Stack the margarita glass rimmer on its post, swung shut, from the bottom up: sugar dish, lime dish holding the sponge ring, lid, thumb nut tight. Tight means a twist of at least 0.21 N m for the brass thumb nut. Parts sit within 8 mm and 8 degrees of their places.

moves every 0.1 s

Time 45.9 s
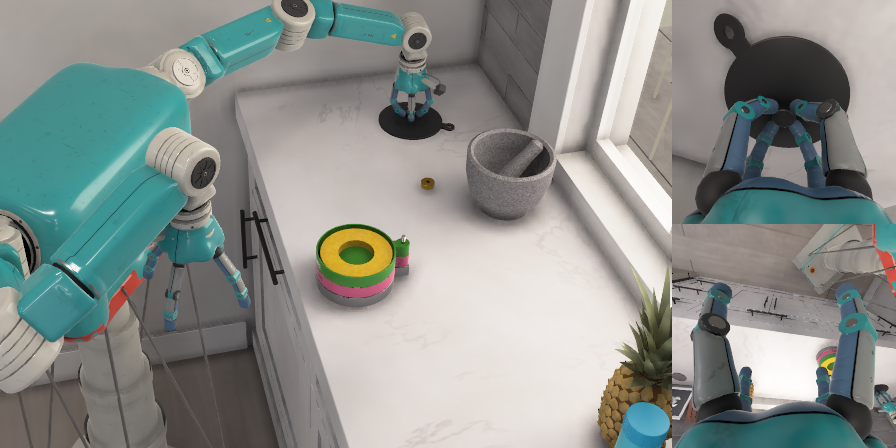C541 R462732481500600500535500594126t500427623i572500623m500572623r428500623e415706433 L554815712506600504494504400021t500517624i517500624m500483624r483500624e484744688

L499500500t500497500i498500500m500500499r500500499
L499501500t500490494i483500490m500516491r517500490
L499502500t500480488i471500480m500529481r529500480
L499495500t500475483i464500471m500536473r536500472
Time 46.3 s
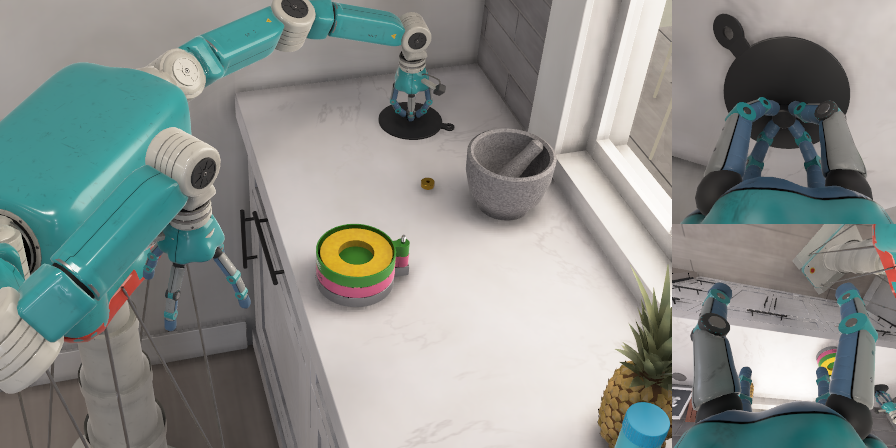C541 R462732481500600500535500594126t500427623i572500623m500572623r428500623e415706433 L554815712506600503494504400018t500516623i516500623m500484622r484500623e484745688

L499482500i465500472r535500473
L500470501m500534474
L499464501
L499471500
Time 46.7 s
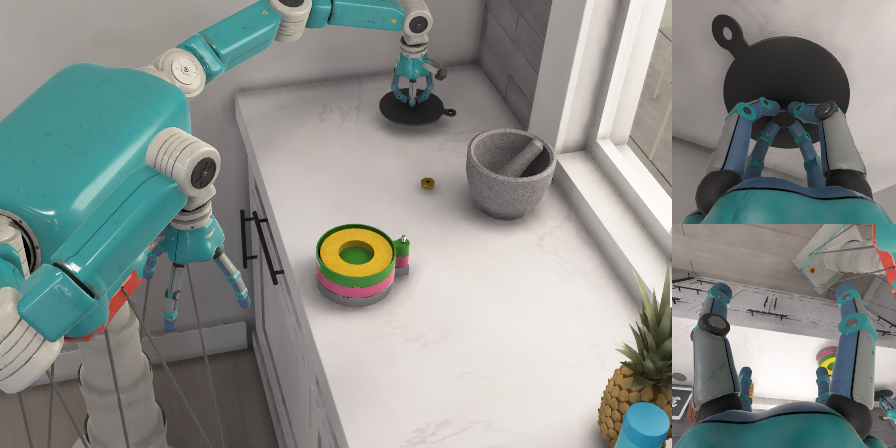C541 R462732481500600500535500594126t500427623i572500623m500572623r428500623e415706433 L554804712506600503494504400018t500515622i515500623m500485622r484500622e482740689

L499485500
hold
hold
hold
L495495486500498500500
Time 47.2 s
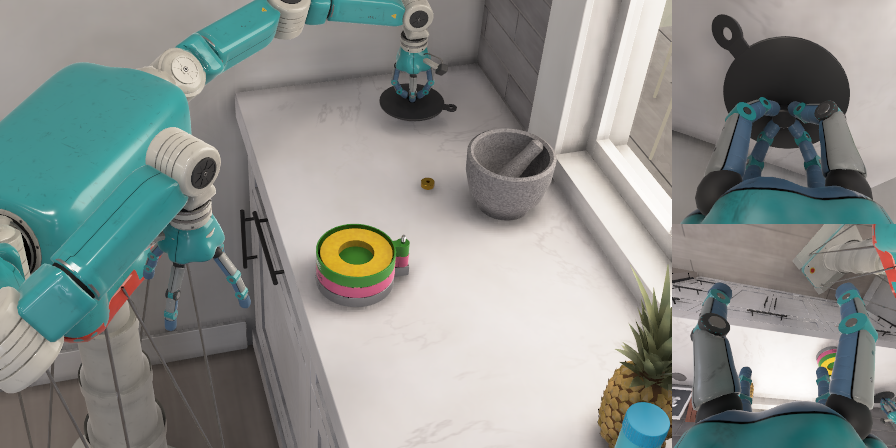C541 R462732481500600500535500594126t500427623i572500623m500572623r428500623e415706433 L554802712505600503494504400018t500515622i515500623m500485622r484500622e482738690

L489493469500496500500
L484492456500495500500
L481491447500494500500
L480490443500494500500
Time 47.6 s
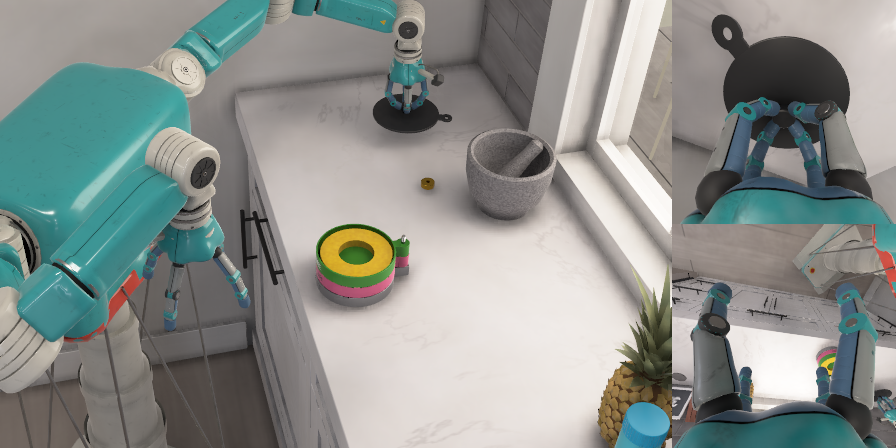C541 R462732481499600500535500594126t500427623i572500623m500572623r428500623e415706433 L549800694505600504501504400018t500515622i515500623m500485622r485500622e475731694

L480490442499494500500
L480490442499493501500
L479491442499493501500
L480491442500493500500
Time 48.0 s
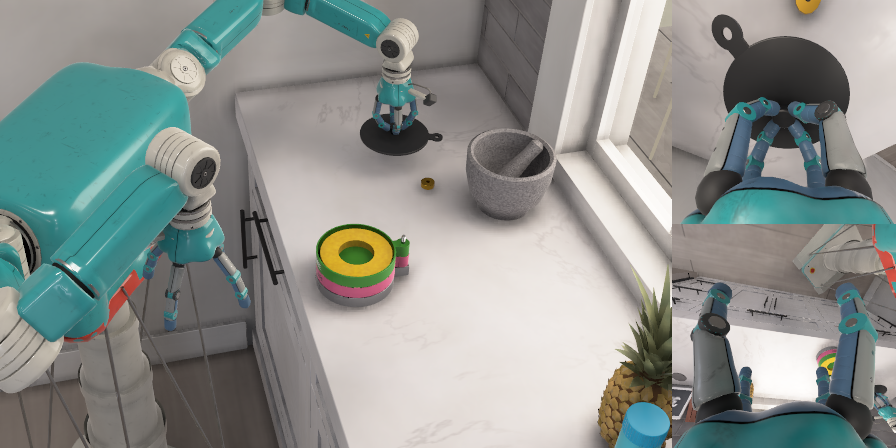C541 R462732481499600500535500594126t500427623i572500623m500572623r428500623e415706433 L541796669504600504511504401018t500515622i515500623m500485622r485500622e473727694

L480491442500493500500
L480490442499493500500r534499474e514503491
L480490442499493500500e518505488
L480490442500493500500e522507484
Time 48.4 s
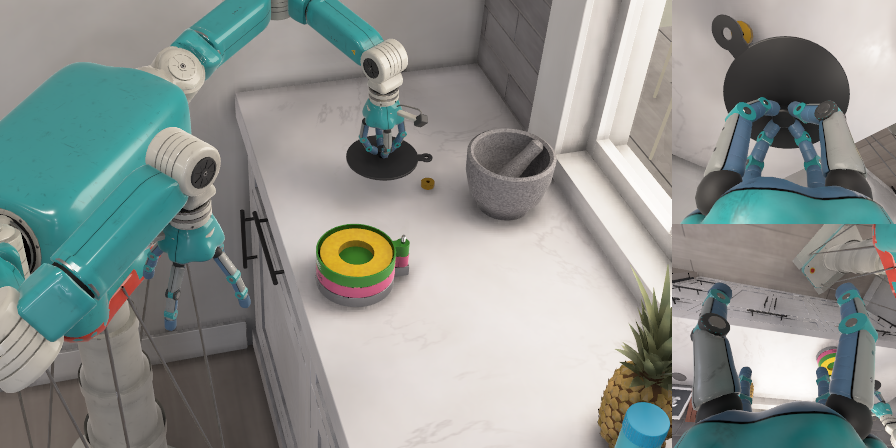C541 R462732481500600500535500594126t500427623i572500623m500572623r428500623e415706433 L533793643504600505521504402018t500515622i515500623m500485622r485500622e479729691

L480491442500494501500
L480491442499494501500
L479491442499493500500
L479490443500493500500
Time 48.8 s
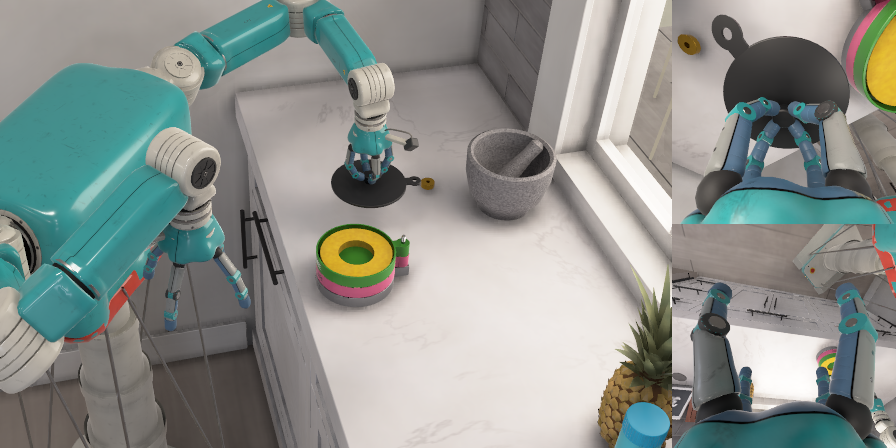C541 R462732481499600500535500594126t500427623i572500623m500572623r428500623e415706433 L525790618503600505530503405017t500515622i515500623m500485622r485500622e491733681

L480490443500493500500
L480491442499493500500
L480491443499493500500e526504450
L481492447500494500500e521501451
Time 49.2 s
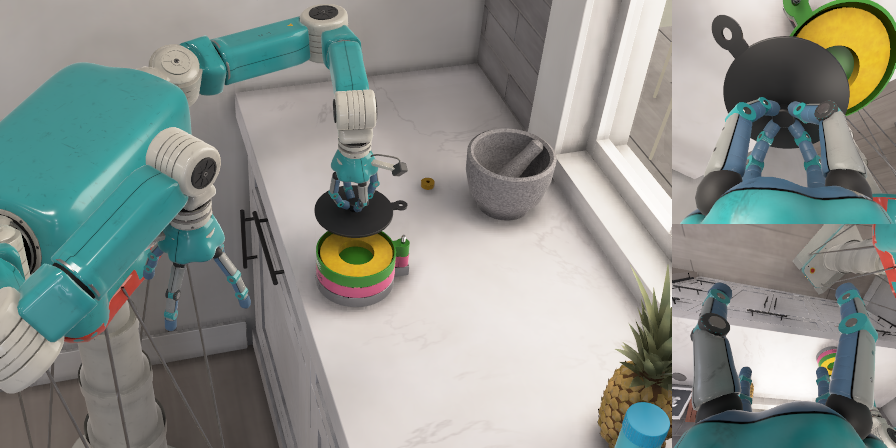C541 R462732481499600500535500594126t500427623i572500623m500572623r428500623e415706433 L518787593503600505539503408017t500515622i515500623m500485622r485500622e504737662

L482494453500495500500
L486497465500496501500
L492498477499497500500i465499472r534499475
L496500489
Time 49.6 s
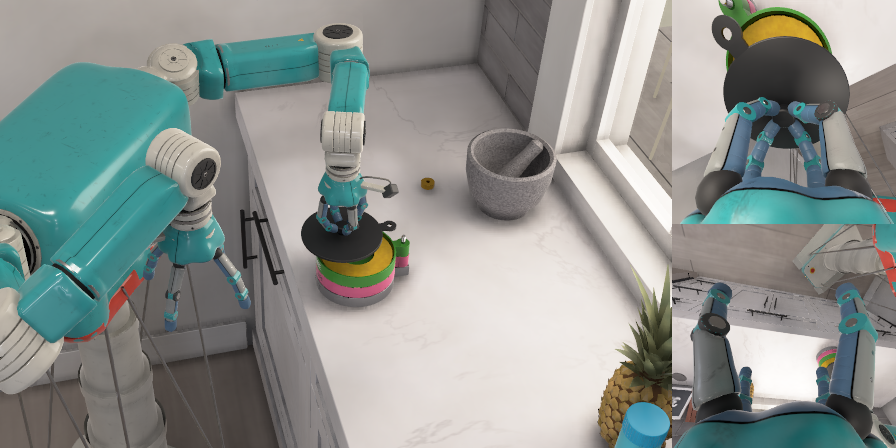C541 R462732481499600500535500594126t500427623i572500623m500572623r428500623e415706433 L513786577502600505545504411017t500515622i515500623m500485622r485500622e510738646

L497500497
hold
Li465499472r534499474
Li465499472r534499474
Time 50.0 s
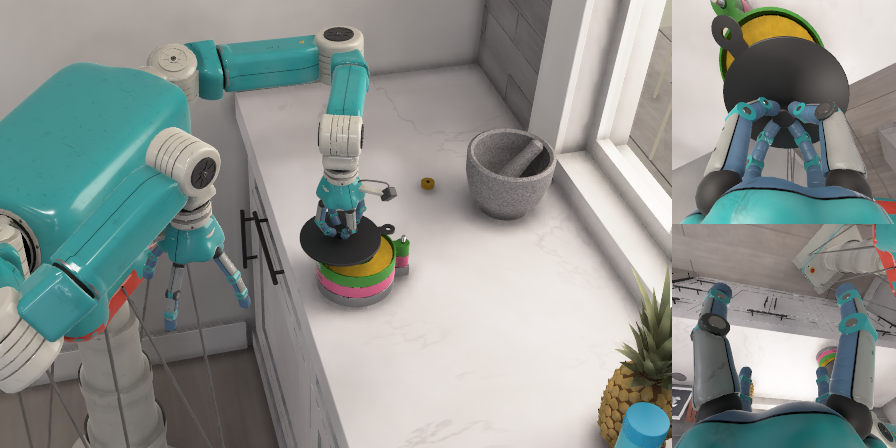C541 R462732481500600500535500594126t500427623i572500623m500572623r428500623e415706433 L512786576503600505545503411017t500515622i515500623m500485622r485500623e510738646

Li465499472r534499474
L501498500i465499472r534499474
L509501502i465499472r534499474
L517504504i465499472r534499475
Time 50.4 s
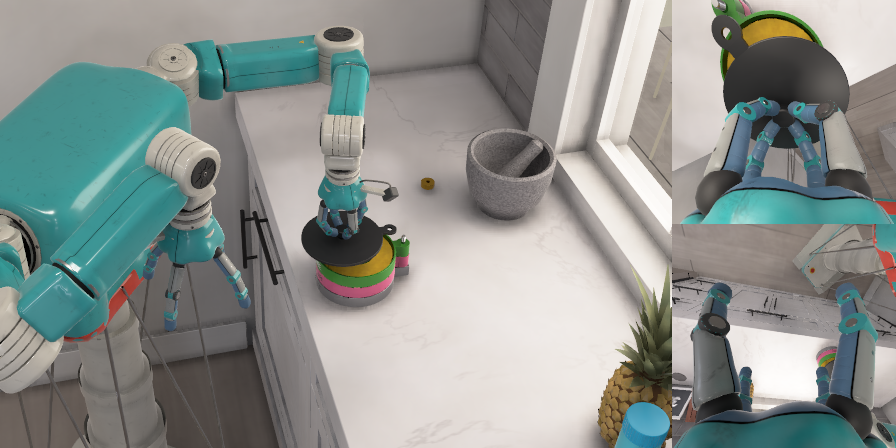C541 R462732481500600500535500594126t500427623i572500623m500572623r428500623e415706433 L514787576503600505545503411017t500515622i515500623m500485622r485500622e510739646

L518507505i465499472r534499475
L514510503i465499472r534499474
L507511502i465499472r534499474
L501510501i465499472r534498474
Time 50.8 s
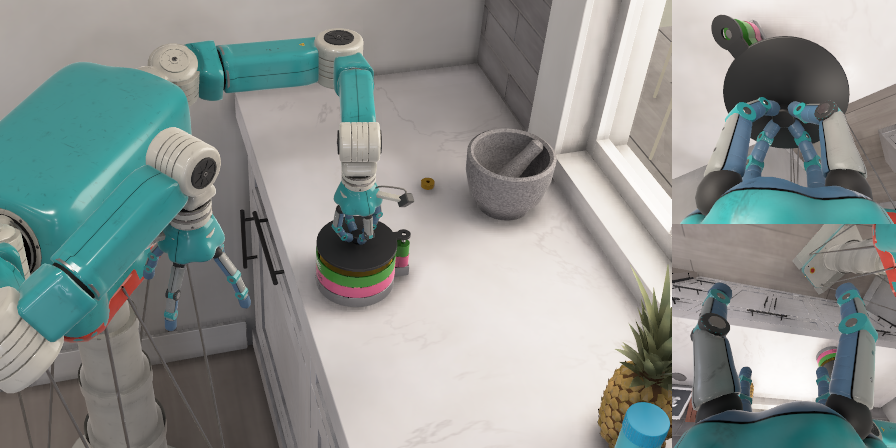C541 R462732481499600500535500594126t500427623i572500623m500572623r428500623e415706433 L520791577502600505545503411017t500515622i515500623m500485622r485500623e510741647

L499509501i465499472r534498475
L499508500i465498472r534498475
L499504500i465498472r534498475
Li465498472r534498474
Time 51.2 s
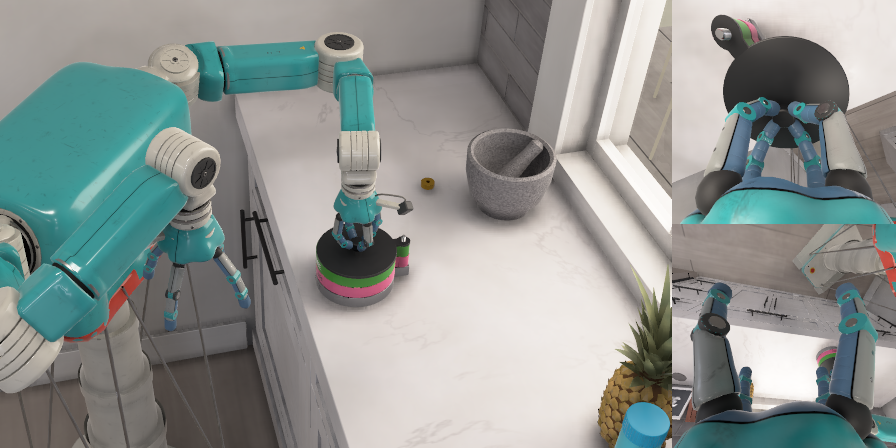C541 R462732481500600500535500594126t500427623i572500623m500572623r428500623e415706433 L520795577502600505545503411017t500515622i515500623m500485622r485500623e510743647

Li465498472r534498474
Li465498472r534498474
Lt500481489i472499481m500527483r527499483
Lt500493497i489499495m500510496r510499496
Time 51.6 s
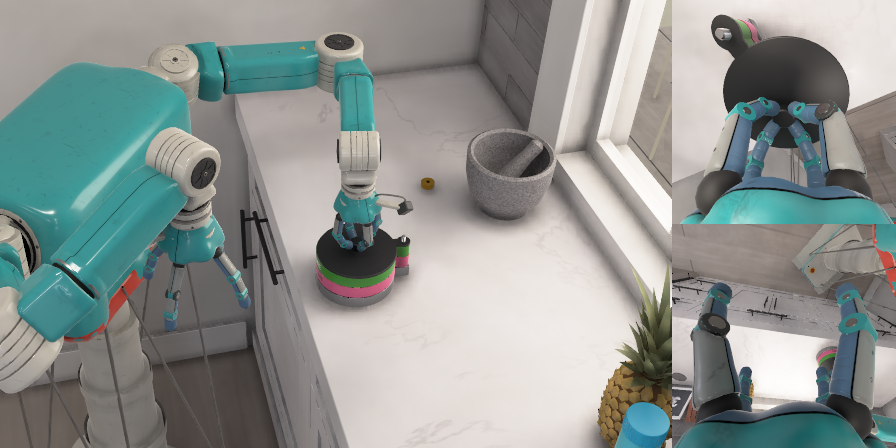C541 R462732481500600500535500594126t500427623i572500623m500572623r428500623e415706433 L520795577502600504545503411018t500515622i515500623m500485622r485500623e510743647

L499497500t500501500i501500500m500499500r499500500
L499496500t500502500i502500500m500498500r498500500
L499493501500499500500t500503499i503500499m500497499r497500499
L500480505500495500500t500503499i503500499m500497499r497500499
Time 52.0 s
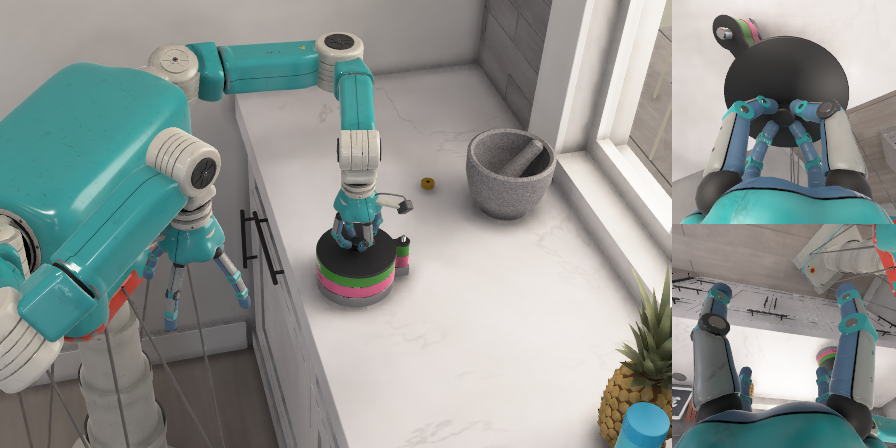C541 R462732481499600500535500594126t500427623i572500623m500572623r428500623e415706433 L520794578502600505546503411023t500518623i518500623m500482623r482500623e510742647

L501470514500489500500t500512500i512500500m500488500r488500500
L503478534500480500500t500512501i513500501m500487501r487500501
L505493554499473500500
L509505564499470500500i505500500
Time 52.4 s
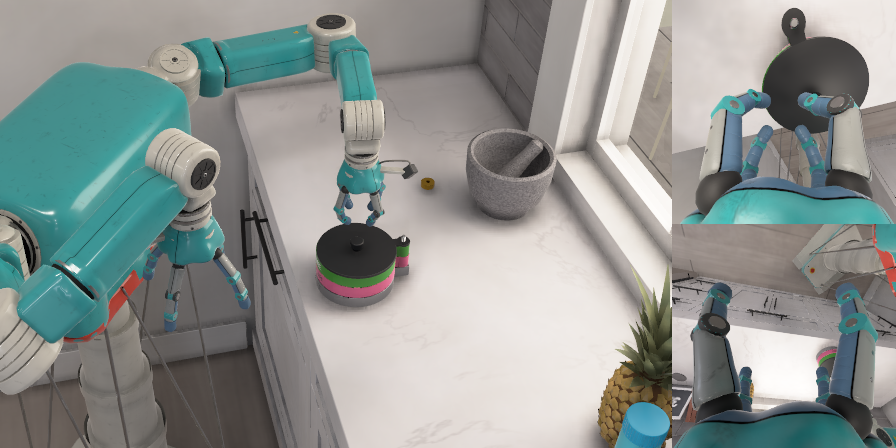C541 R462732481499600501535500594126t500427623i572500623m500572623r428500623e415706433 L521787591501600504568502427046t500530623i530500624m500471623r470500623e505737660

L513510564499469500500r498500500
L518512561499469500500
L524512559499469500500
L531513556500469500500
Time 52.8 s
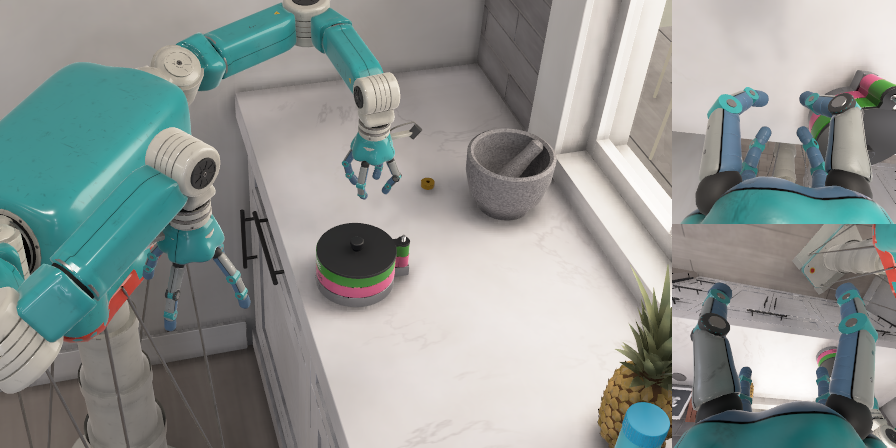C541 R462732481500600501535500594126t500427623i572500623m500572623r428500623e415706433 L528792618499600503594502465049t500531623i531500623m500469623r469500623e492736680

L537513553500469499500
L542513547499470499500e493499507
L545512544499470499500
L546511538500471499500
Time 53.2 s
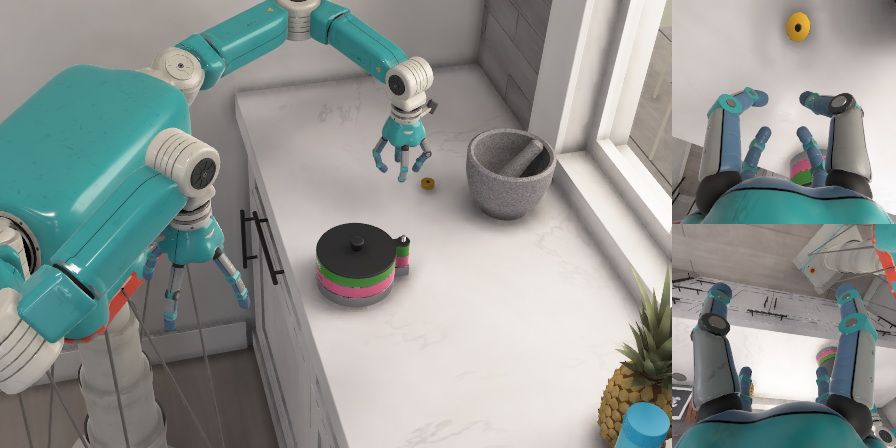C541 R462732481499600500535500594126t500427623i572500623m500572623r428500623e416707433 L545799639499600501599501511049t500531623i531500623m500469623r469500623e489736683

L543513533500473499500
L531513523500480499500
L518511514500487499500
L508506506500494499500
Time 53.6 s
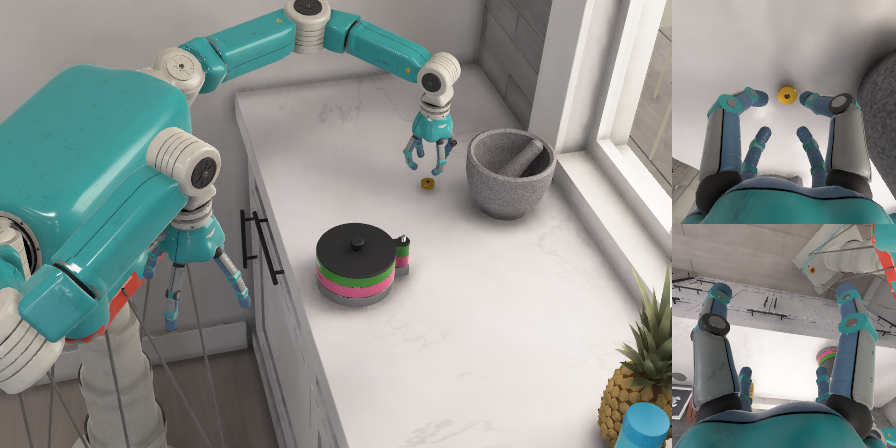C541 R462732481500600500535500594126t500427623i572500623m500572623r428500623e416707434 L559805651499600500591501541049t500531623i531500623m500469623r469500623e493741679

L502502502501498499500
hold
hold
hold
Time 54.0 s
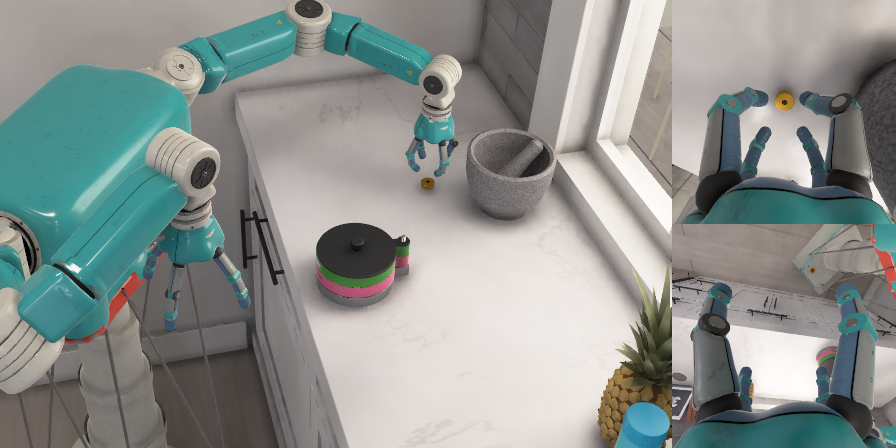C541 R462732481500600500535500594126t500427623i572500623m500572623r428500623e416707434 L560806651500600501590500543049t500531623i531500623m500469623r469500623e494741678

hold
L499512497499500500500
L498525495
L498526497499500500500
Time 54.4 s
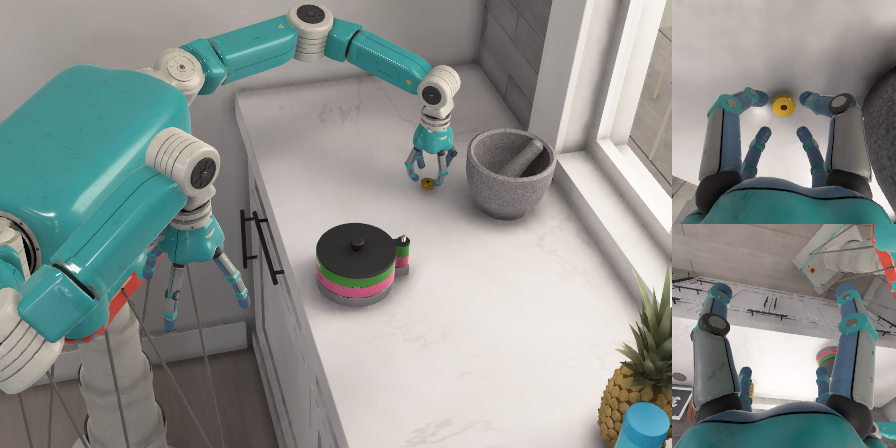C541 R462732481500600500535500594126t500427623i572500623m500572623r428500623e416707433 L560813650500600500590500543049t500531623i531500623m500469623r469500623e494744678

L499519499
L499509500
hold
hold
hold
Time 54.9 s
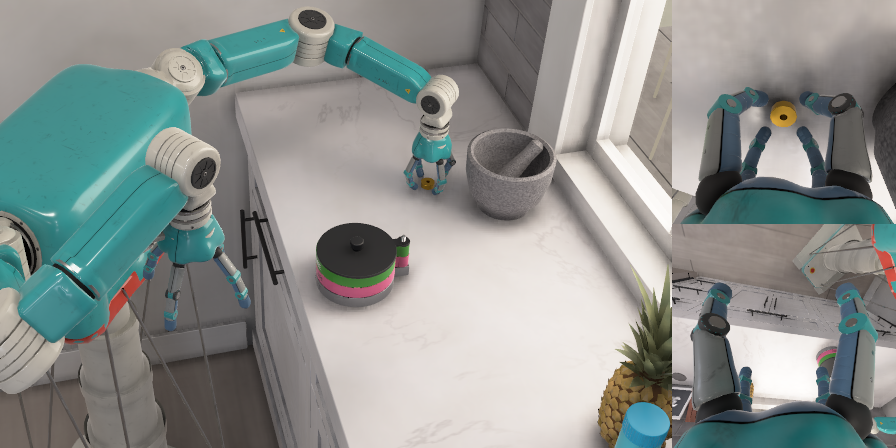C541 R462732481500600500535500594126t500427623i572500623m500572623r428500623e416707433 L560817650500600499590500543049t500531623i531500623m500469623r469500623e494746677

hold
L499499501500500499500t500491500i491500500m500508500r509500500
Lt500488500i488500500m500512500r513500500
L499499501t500488500i488500500m500512500r513500500
L500499501501500500500t500488500i487500500m500513500r513500500
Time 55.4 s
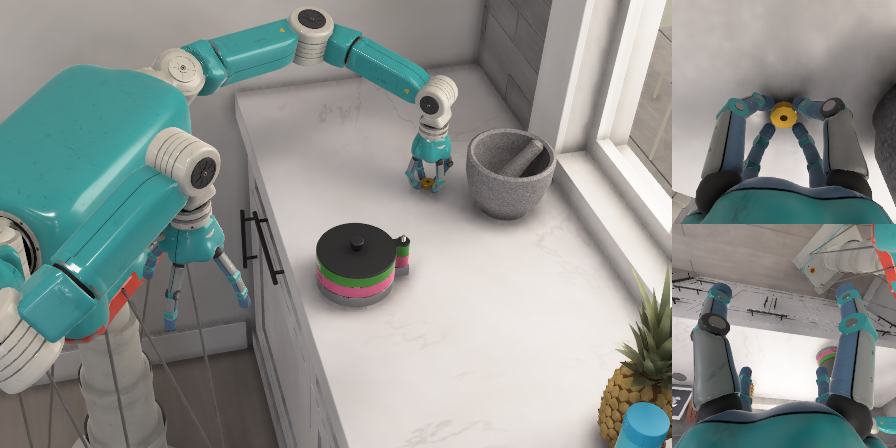C541 R462732481500600500535500594126t500427623i572500623m500572623r428500623e416707433 L560817650501600499590500543030t500521623i522500624m500478623r479500624e494746678

L500500501t500498499i497500499m500503499r503500499
L499498500t500497497i493500496m500507496r507500496
L499489500t500493495i488500493m500512493r512500493
L499476500i488500493r512500493
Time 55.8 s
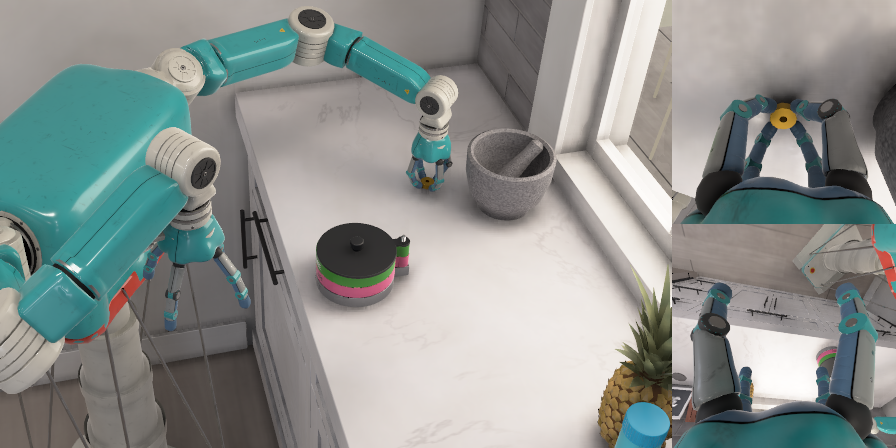C541 R462732481499600500535500594126t500427623i572500623m500572623r428500623e416707433 L560816650500600500590500543026t500519623i520500623m500480623r481500623e494746678

L499466500
L499466501i489500495
L499477500t500496498i493500497m500506497r507500497
Lt500495498i492500497m500507497r508500497
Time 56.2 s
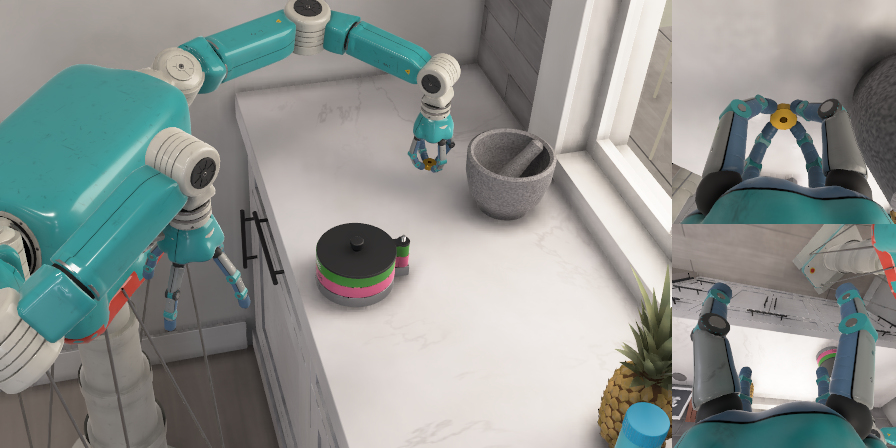C541 R462732481500600500535500594126t500427623i572500623m500572623r428500623e416707434 L560804650501600500590499543025t500519622i519500622m500480622r481500622e493741679

Lt500494497i491500496m500509496r510500496
Lt500493497i489500495m500511495r511500495
L499497498500499500500
L495493484500494500500
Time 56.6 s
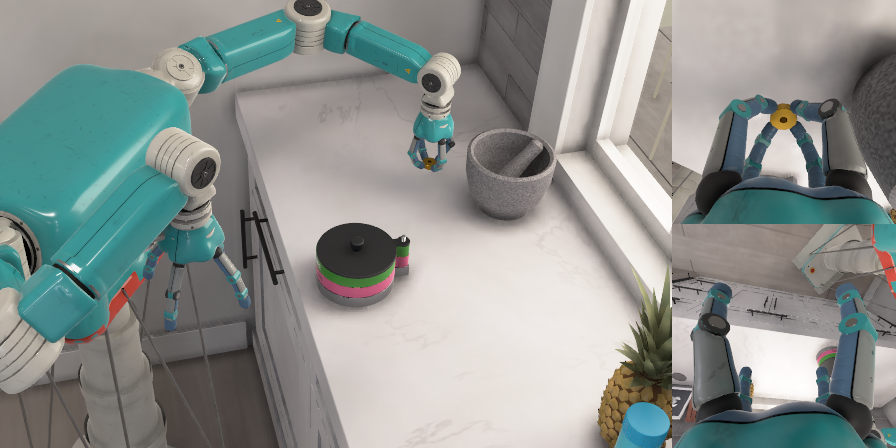C541 R462732481500600500535500594126t500427623i572500623m500572623r428500623e416707433 L560804649500600500590499543025t500519622i519500622m500480622r481500622e493741679

L490489467500488500500
L485485451500482500500
L482482443499478500500
L480481439499476500500
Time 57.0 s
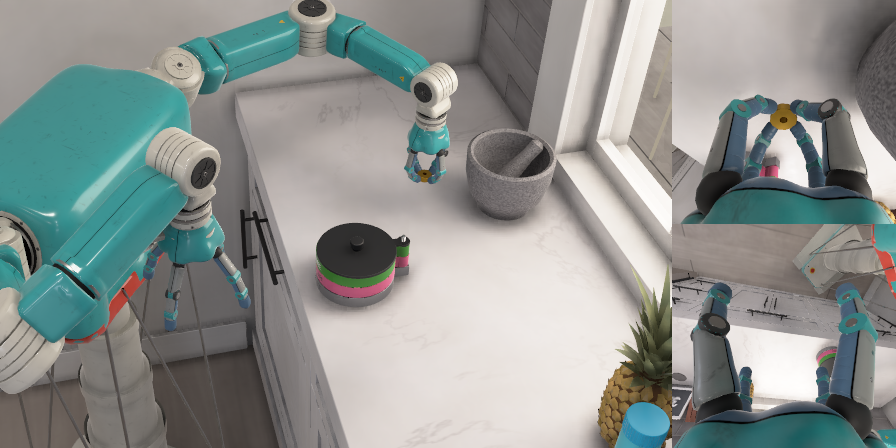C541 R462732481499600500535500594126t500427623i572500623m500572623r428500623e416707434 L555798630501600500577500564025t500519622i519500622m500481622r481500622e497740674

L481480439500476500500
L481480438500476501500
L481481438500476501500
L481482441499477500500
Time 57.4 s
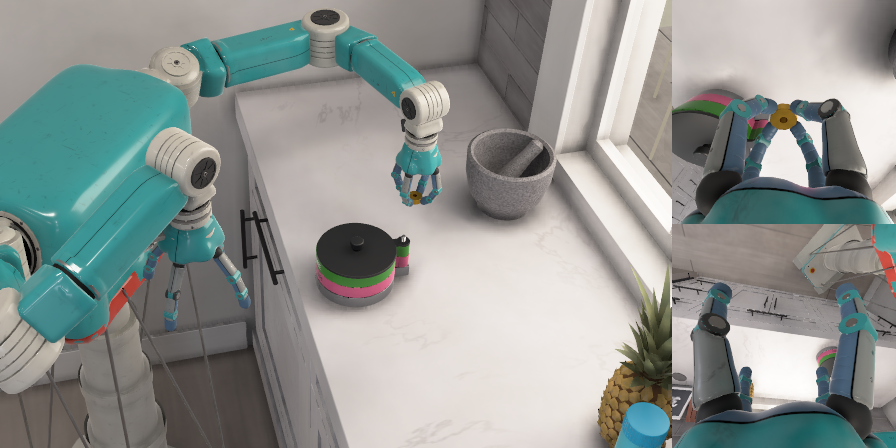C541 R462732481499600500535500594126t500427623i572500623m500572623r428500623e416707434 L547791603500600500550500587025t500519622i519500622m500481622r481500622e504739662

L483484446499479500500
L487490460500484500500
L491496474500490500500
L495499487499495500500
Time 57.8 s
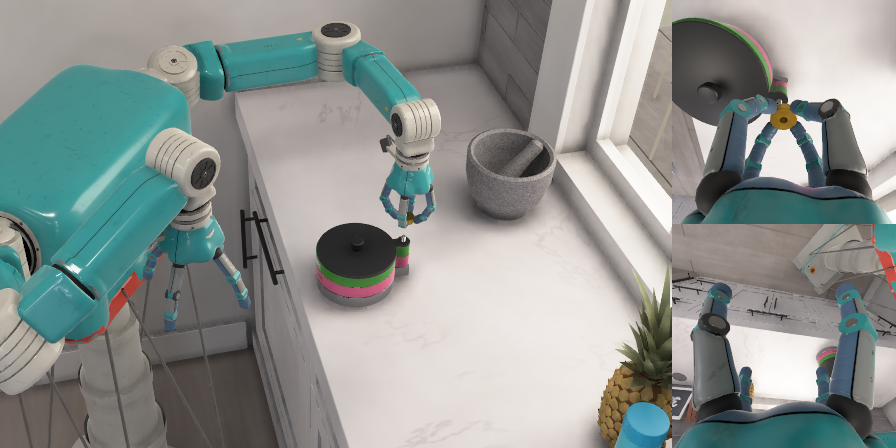C541 R462732481500600500535500594126t500427623i572500623m500572623r428500623e416707434 L542787585500600500528500596025t500519622i519500622m500481622r481500622e509739650

hold
L499499500500499500500
hold
hold
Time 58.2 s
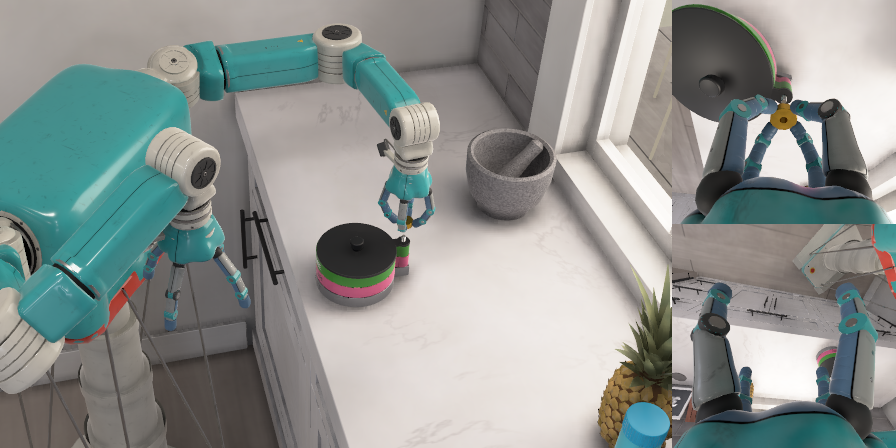C541 R462732481500600500535500594126t500427623i572500623m500572623r428500623e416707434 L542788584500600500526500597025t500519622i519500622m500481622r481500622e509739649

hold
L499504502
L498510503
L498511502
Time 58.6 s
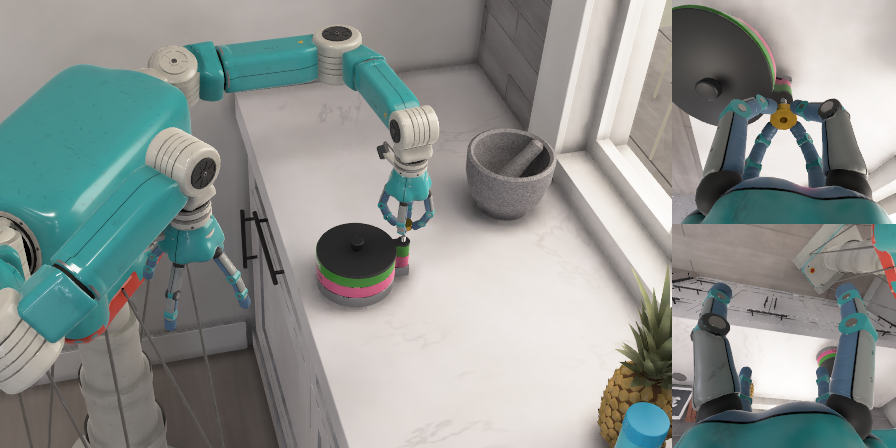C541 R462732481500600500535500594126t500427623i572500623m500572623r428500623e416707433 L542790584500600500526500597025t500519622i519500622m500481622r481500622e509740649

L499508501500499500500
L500506499500494500500
L500504498500487500500
L500503498500478500500
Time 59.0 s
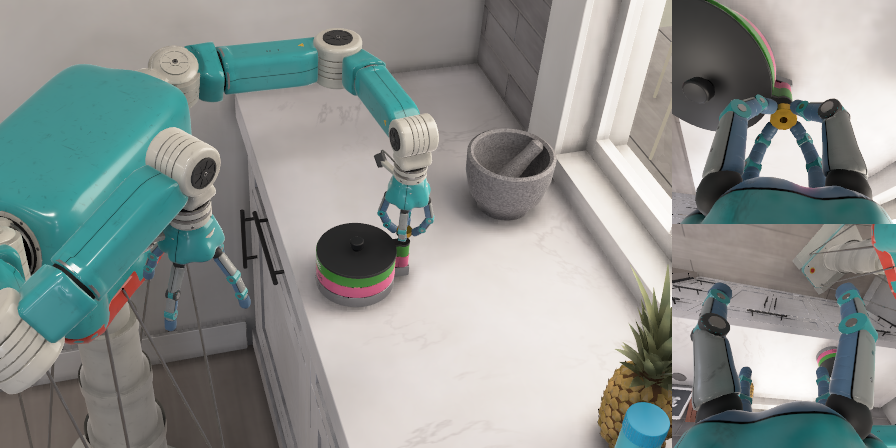C541 R462732481499600500535500594126t500427623i572500623m500572623r428500623e416707433 L542794584500600500517500599025t500519622i519500622m500481622r481500622e509742649

L499504500500472500500
L499504501500481500500
L499503501500493500500t500494497i492501497m500508497r509501496
L499502501i491501496r509501496
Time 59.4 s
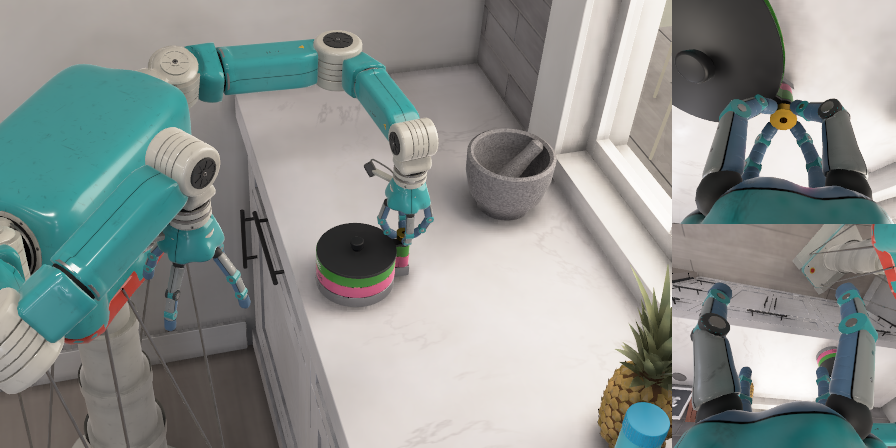C541 R462732481500600500535500594126t500427623i572500623m500572623r428500623e416707433 L542796584500600500490500599025t500518622i519500622m500481622r481500622e509743649

Lt500493497i490501496m500510496r511501496
Li490501496r511501495
Li490501496r511501495
L499501501500504500500i490501496r511501495
L499500501500525500500e500497500
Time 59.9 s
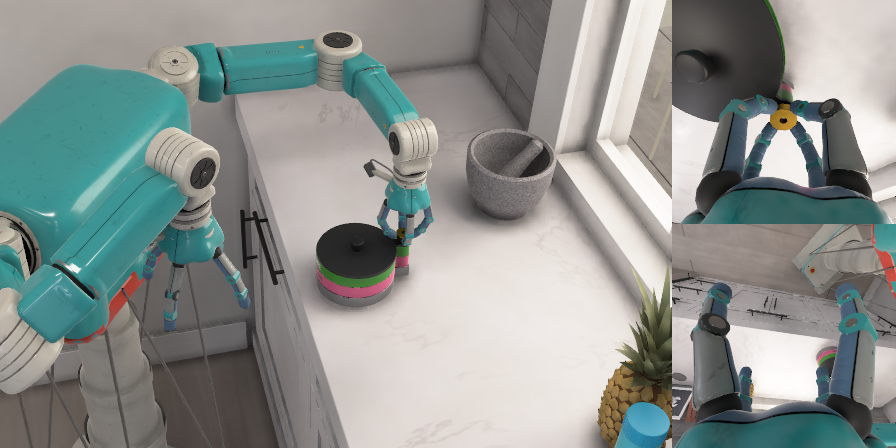C541 R462732481500600500535500594126t500427623i572500623m500572623r428500623e416707433 L542796584500600500491500600025t500518622i519500622m500481622r481500622e509743649

L500499501500548500500
L500499501500559500500
L500499501500561500500
L500499501500561500500
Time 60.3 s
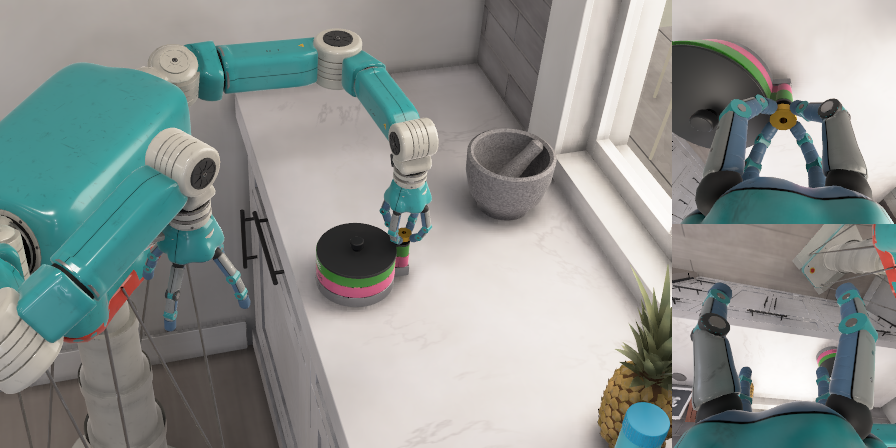C541 R462732481500600501535500594126t500427623i572500623m500572623r428500623e415706433 L542796584500600500564500577025t500518622i519500622m500480622r481500622e509742649

L500499501500560500500
L499499501500560500500
L499499501500561499500
L500499501500561499500
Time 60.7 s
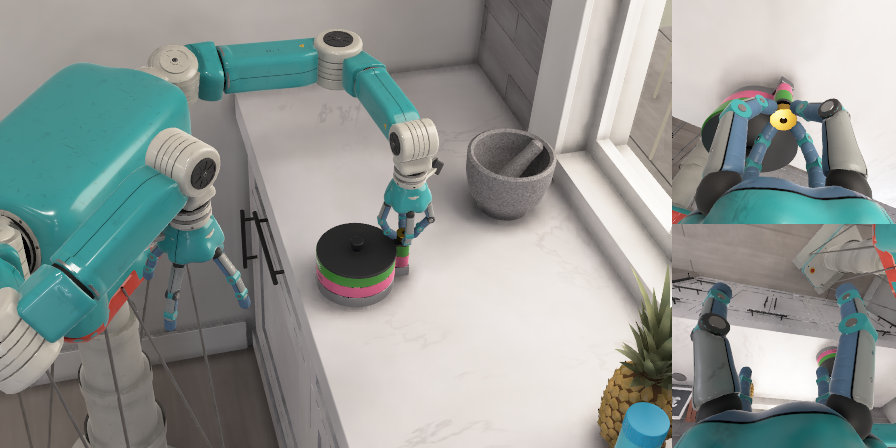C541 R462732481499600500535500594126t500427623i572500623m500572623r428500623e415706433 L542796584500600500600500497025t500518622i519500622m500480622r481500622e509742649

L500499501500560500500
L499499501500560500500
L499499501500560500500
L500499501500560500500
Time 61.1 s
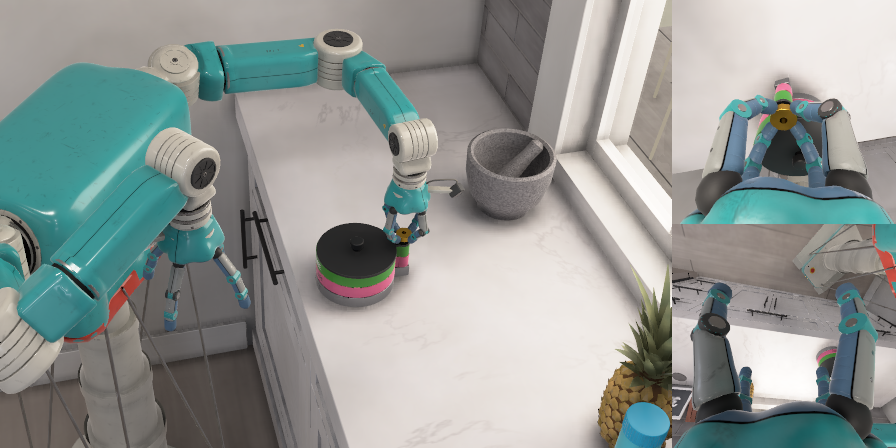C541 R462732481500600500535500594126t500427623i572500623m500572623r428500623e415706433 L542796584500600500561500421024t500518622i519500622m500481622r481500622e509742649

L499499501500561500500
L499499501500561500500
L500499501500560500500
L499499501500560500500
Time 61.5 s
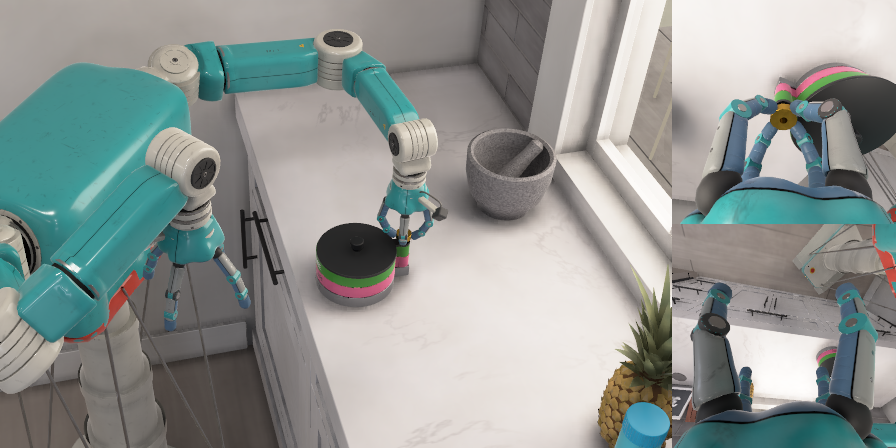C541 R462732481500600500535500594126t500427623i572500623m500572623r428500623e415706433 L542796584500600500476500403024t500518622i519500622m500481622r481500622e509742649

L499499501500560500500
L500499501500561500500
L500499501500561500500
L499499501500561500500
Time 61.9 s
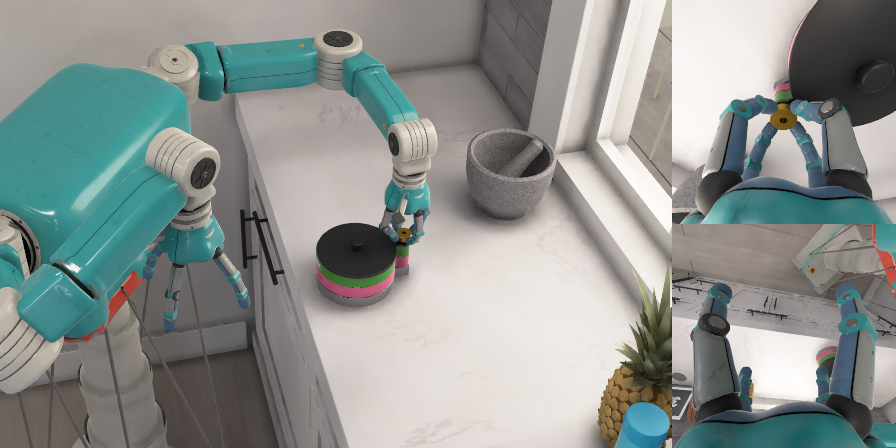C541 R462732481500600500535500594126t500427623i572500623m500572623r428500623e415706433 L542796584500600500409500458024t500518622i519500622m500481622r481500622e509742649

L499499501500560500500
L500499501500560500500
L500499501500560500500
L500499501500561500500i490501496m499510496r510501496
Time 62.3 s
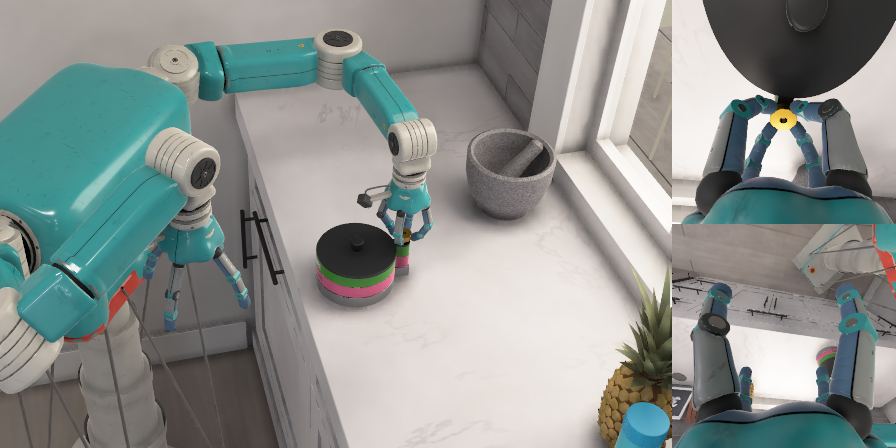C541 R462732481500600500535500594126t500427623i572500623m500572623r428500623e415706433 L542796584500600500410500544024t500518622i519500622m500481622r481500622e509742649

L500499501500557500500
L499499501500535500500
L499499501500513500500
hold
